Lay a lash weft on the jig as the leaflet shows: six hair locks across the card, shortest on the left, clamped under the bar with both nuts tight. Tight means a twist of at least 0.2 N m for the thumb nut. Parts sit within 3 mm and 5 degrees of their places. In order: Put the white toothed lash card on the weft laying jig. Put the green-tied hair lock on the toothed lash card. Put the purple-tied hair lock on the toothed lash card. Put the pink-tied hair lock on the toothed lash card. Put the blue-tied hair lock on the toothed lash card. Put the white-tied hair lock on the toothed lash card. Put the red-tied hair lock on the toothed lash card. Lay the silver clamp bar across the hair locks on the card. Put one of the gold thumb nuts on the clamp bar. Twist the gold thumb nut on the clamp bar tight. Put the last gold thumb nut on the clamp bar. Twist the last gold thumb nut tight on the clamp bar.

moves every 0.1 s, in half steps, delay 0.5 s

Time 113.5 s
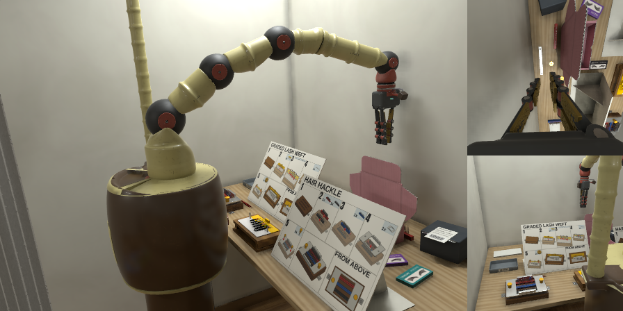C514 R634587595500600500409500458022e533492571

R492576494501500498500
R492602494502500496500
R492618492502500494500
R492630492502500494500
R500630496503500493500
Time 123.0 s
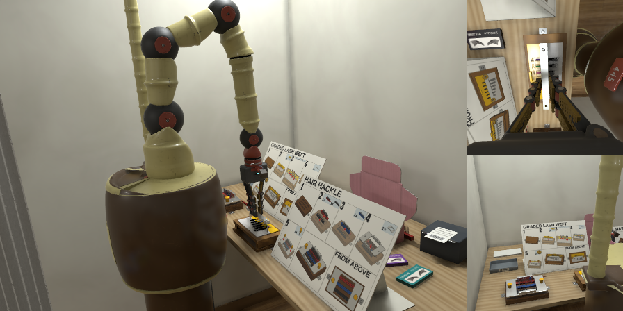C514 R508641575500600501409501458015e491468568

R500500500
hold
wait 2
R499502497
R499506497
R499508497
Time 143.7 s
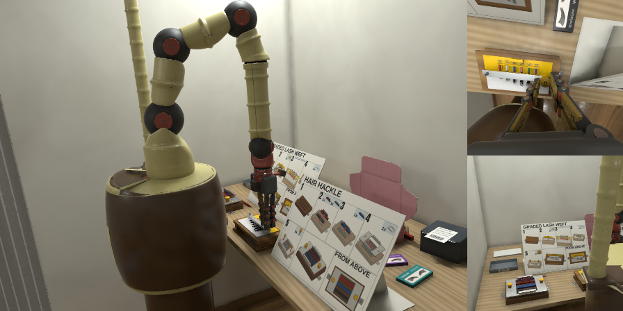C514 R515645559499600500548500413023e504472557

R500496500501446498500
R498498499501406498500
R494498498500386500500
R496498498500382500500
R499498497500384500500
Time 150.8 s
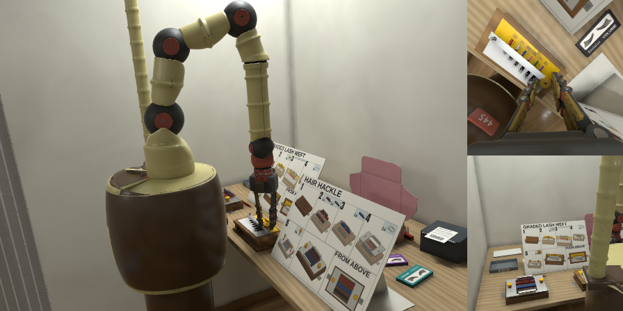C514 R515645559500600500596500473031e504472557

R499498497500392500469
R501500498500392500500
R499498497500396500500
R496498498500428500500
R496498498
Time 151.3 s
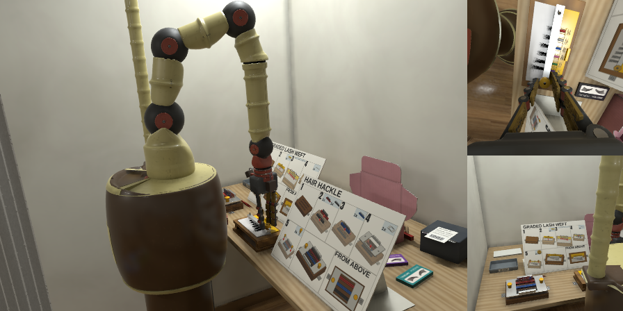C514 R515646559500600500572500570031e502472557

R497498501500536500500
R497498501500590500500
R497498501500616500500
R497498501500622500500
R497498501500622500500
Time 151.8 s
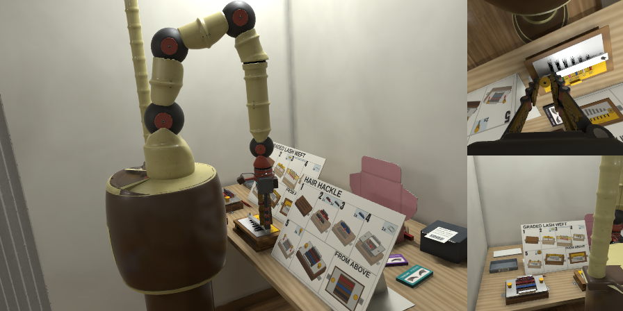C514 R515646559500600500488500599024e503472557

R497498501500622500500
R497498501500622500500
R497498501501622498500
R497498501501622498500
R498498499502624501500
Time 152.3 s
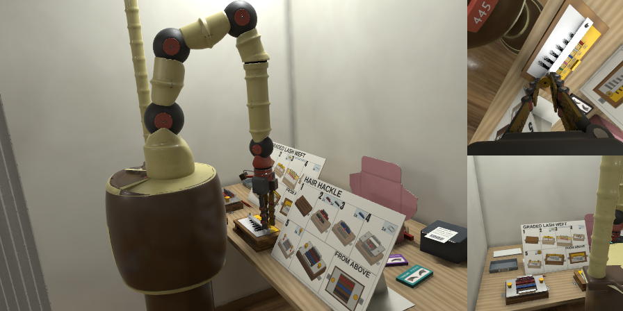C514 R515646559500600500557500582023e504472557

R498498499502624501500
R498498499500622500500
R497498501500620500500
R496496500500618500500
R496496500500618500500
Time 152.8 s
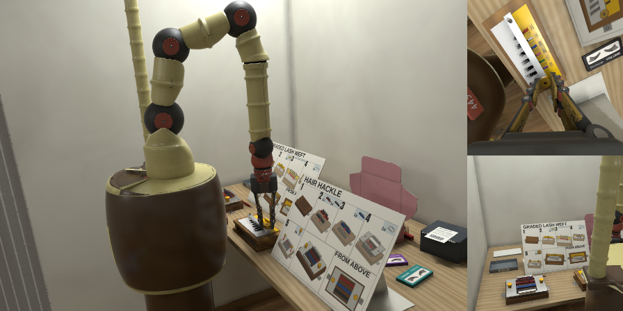C514 R515646559500600500599500486023e504472557

R496496498500618500500
R496496498500618500500
R496496500500618500500
R496496500500618500500
R496498500500618500500
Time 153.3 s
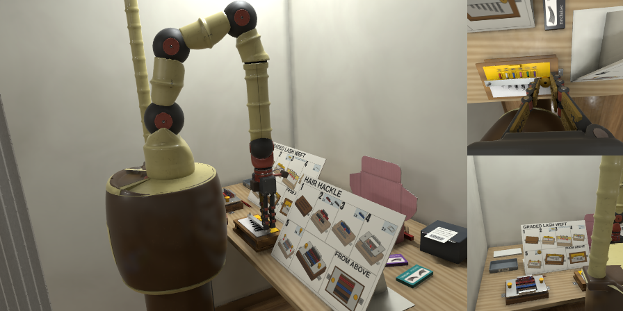C514 R515646559500600500529500404023e504472557

R496498500502618501500
R496498500502618501500
R496498500500618500500
R496498500500618500500
R496498500502618501500
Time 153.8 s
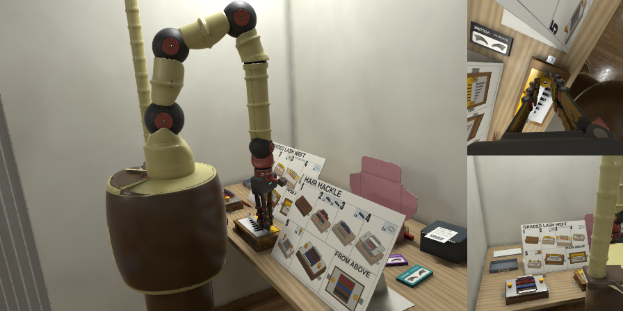C514 R515646559500600500427500432023e503472557

R496498500502612501500
R497498501500572500500
R497498501500528500500
hold
hold
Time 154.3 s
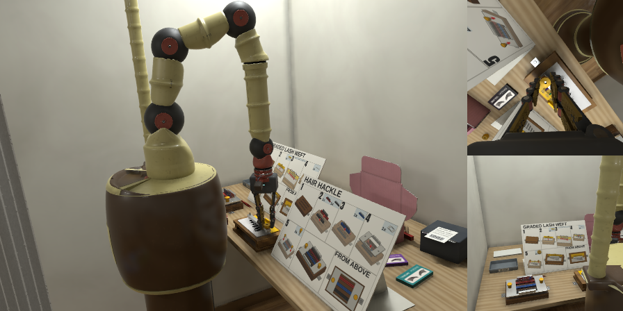C514 R515646559500600500406500535023e503472557

R497496501500494500515
R497496501500482500508
R497496501501444498500
R497496501501404498500
R497496501500384500500
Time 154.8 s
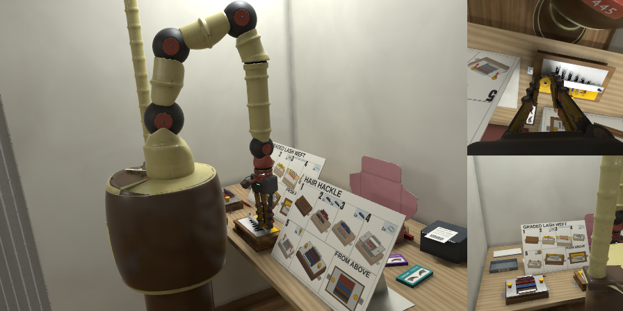C514 R515646559500600500439500579023e503472557

R496498500500382500500
R498500499500382500500
R499498497500382500500
R499498497500384500500
R496498498500384500500
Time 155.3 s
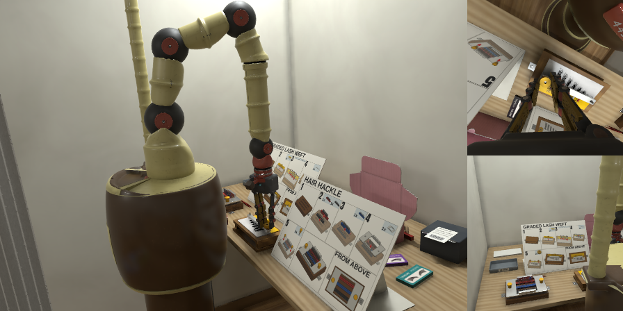C514 R516646559501600500414501550027e503472557

R496498498501384498500
R498498499501384498500
R498498499500386500500
R499496497500386500500
R499498497500384500500
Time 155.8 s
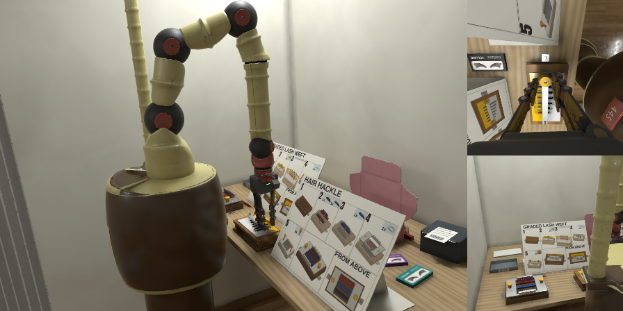C514 R515646559500600500417500445031e504472557

R496498498501384498500
R496498498501384498500
R497496497500386500500
R499498497500386500500
R501498498500384500500
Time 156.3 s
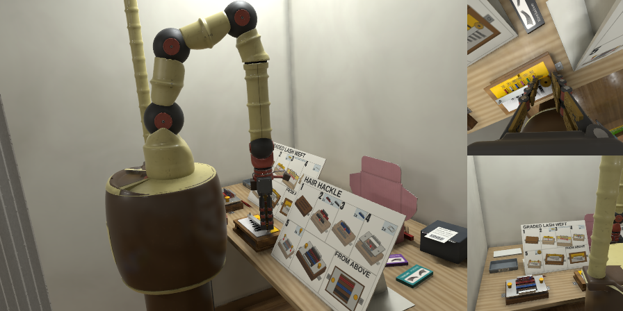C514 R515646559500600501511501401031e504472557

R498498499500384500500
R498498499501384498500
R496498498501384498500
R497496497500384500500
R499498497500386500500
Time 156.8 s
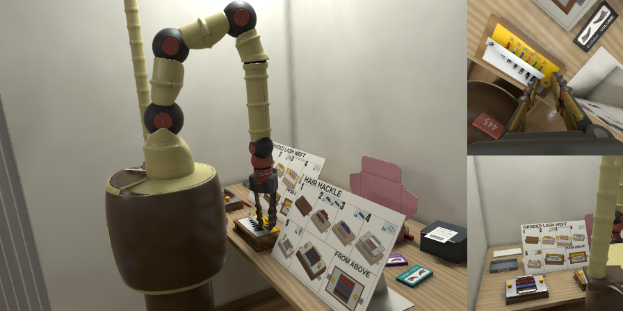C514 R515646559500600500593500464031e504472557

R501498498500386500469
R498498499500386500500
R496498498500394500500
R497498497501428498500
hold
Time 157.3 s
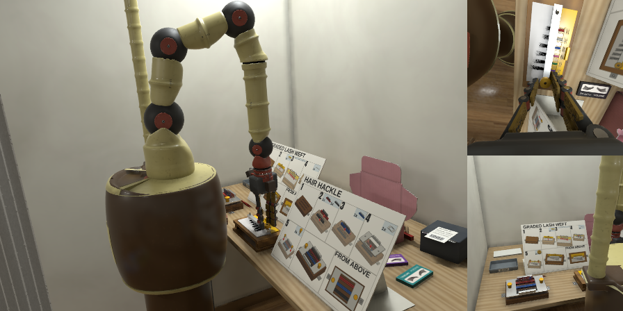C514 R515645559500600500574500567031e503472557

R499496502500536500500
R499496502502592501500
R499496502502616501500
R497496501500620500500
R498496499500622500500
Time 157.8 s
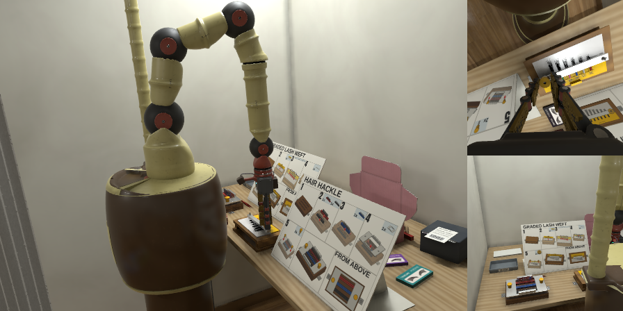C514 R515646559500600500488500599024e502472557

R498496499500622500500
R498496499500620500500
R498496499500620500500
R498496499500620500500
R498496499500618500500
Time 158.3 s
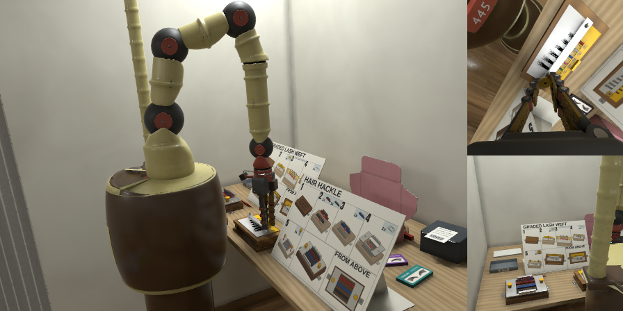C514 R515646559500600500557500582023e503472557

R498496499500616500500
R498496499500616500500
R496498498500618500500
R496498498500618500500
R496498498502618501500
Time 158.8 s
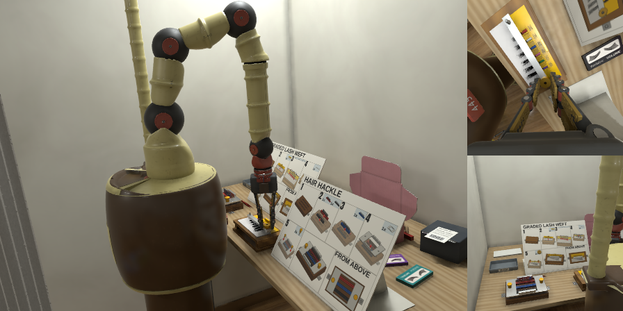C514 R515646559500600500599500483023e503472557

R496498498502616501500
R496498500500616500500
R496498500500618500500
R496498500502618501500
R496498500502616501500
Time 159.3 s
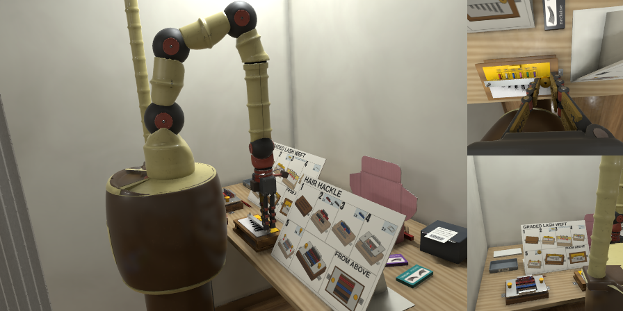C514 R515646559500600500529500404023e504472557

R496496500502616501500
R496496500502618501500
R495496502500618500500
R495496502500618500500
R497496503503616499500
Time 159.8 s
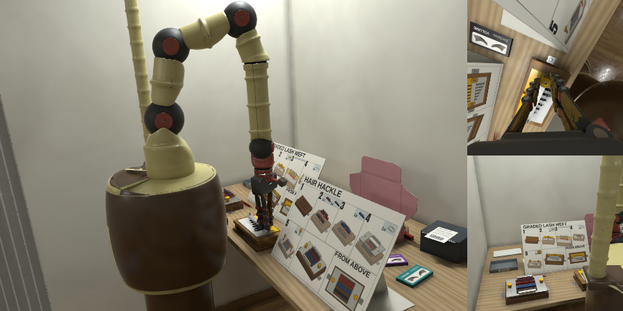C514 R516646559500600500427500432023e504472557

R497496503503612499500
R497496503503572499500
R497496503501526498500
R497496501500504500500
hold
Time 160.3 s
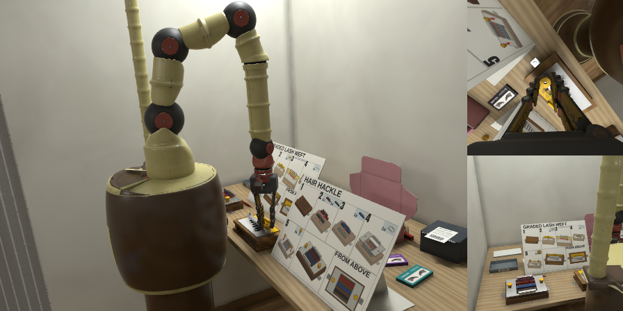C514 R515646559500600499406500535023e503473557

hold
R497496503501494498514
R497498503501482498508
R497498503500442500500
R497498501500402500500
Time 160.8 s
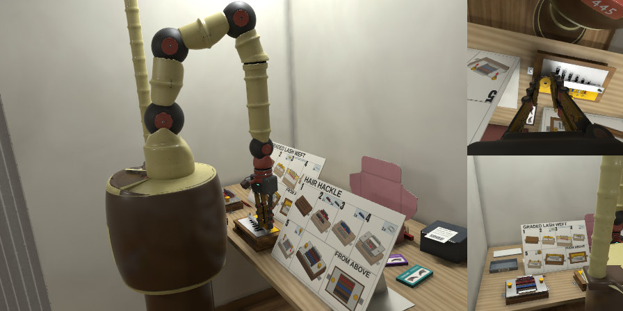C514 R515646559500600500439500579023e504473557

R500498500500384500500
R499498497500382500500
R499496497500382500500
R498496499501384498500
R498498499501384498500
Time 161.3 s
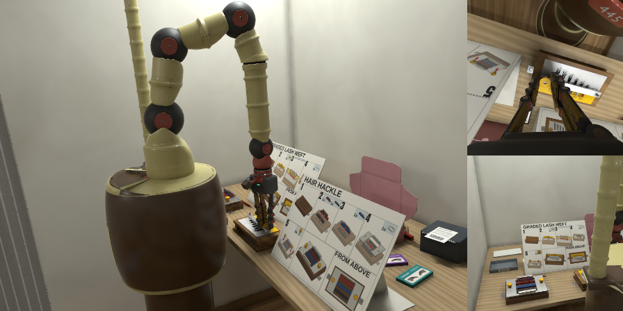C514 R515646559500600500426500567029e503473557

R497498497500384500500
R497498497500386500500
R498498499500386500500
R498498499500384500500
R498498499500384500500
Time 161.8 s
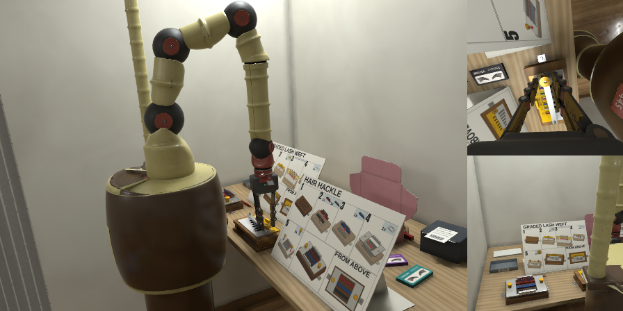C514 R515646560500600500407500464031e503472557

R499498497501384498500
R498496499501384498500
R496496498500384500500
R496498498500386500500
R499500497500386500500
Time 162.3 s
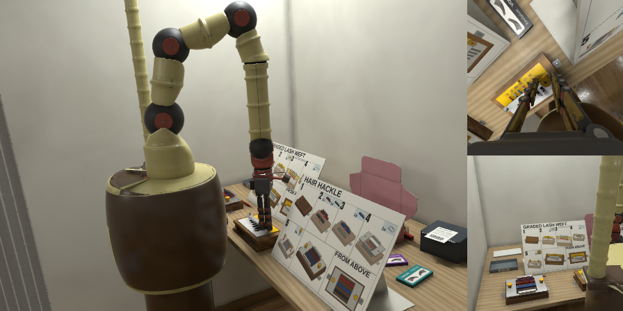C514 R515646559500600500489500401031e504472557

R499498497500384500500
R497498497500384500500
R499498497501384498500
R499496497501384498500
R496496498500384500500
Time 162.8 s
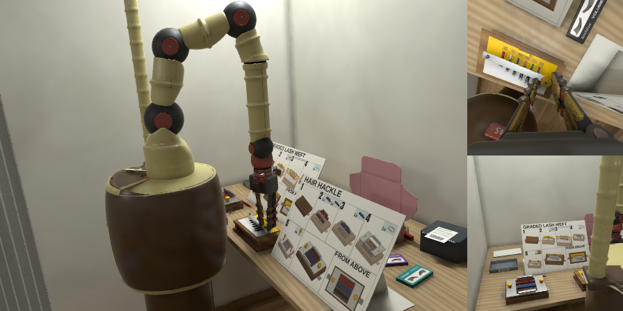C514 R515646559500600500584500445031e503472557

R498498499500386500500
R500500500500386500469
R499498497500384500500
R496498498500392500500
R496498498501430498500
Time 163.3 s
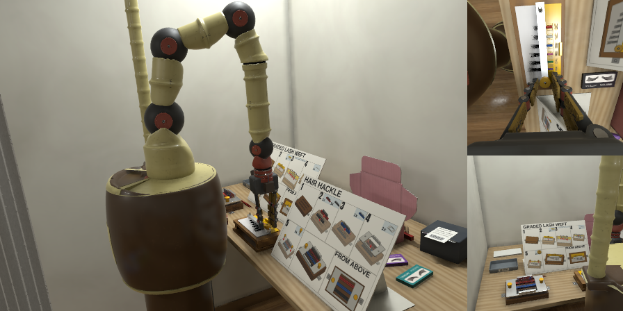C514 R515646559500600500587500550031e502473557

R496498498501478498500
R499498497500540500500e496502498
R497496501502590501500
R497496501500612500500
R497496501500616500500
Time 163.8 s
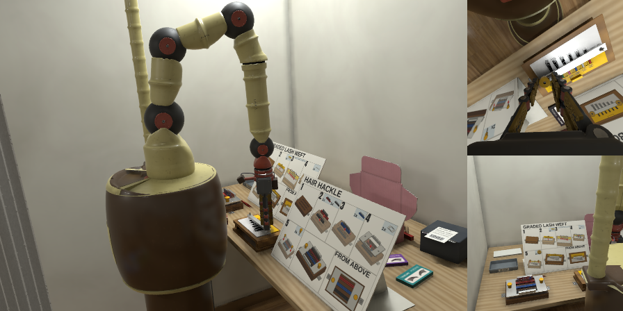C514 R515646559500600500498500600031e501473557

R499496502502618501500
R497496501502618501500
R497496501502618501500
R498496499502616501500
R498496499500616500500
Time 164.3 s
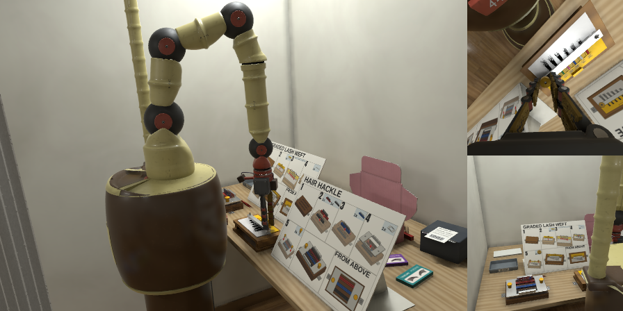C514 R515646559501600500538500593023e503473557

R498498499500616500500
R498496499500616500500
R498496499500614500500
R498496499500614500500
R496496498500614500500
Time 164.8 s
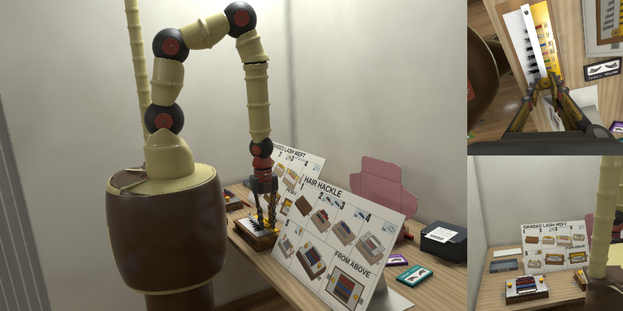C514 R515646559500600500599500511023e503473557

R496498498500614500500
R496498498500606500500
R496498498500566500500
R496498500500524500500
hold
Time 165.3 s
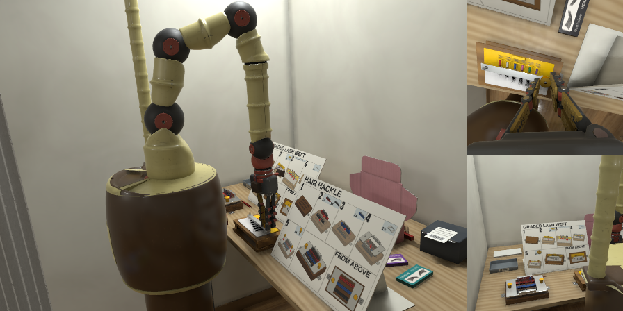C514 R515646559500600500556500417023e504473557

hold
R496498500502496501515
R496498500502486501508
R496498500500452500500
R496498500500416500500
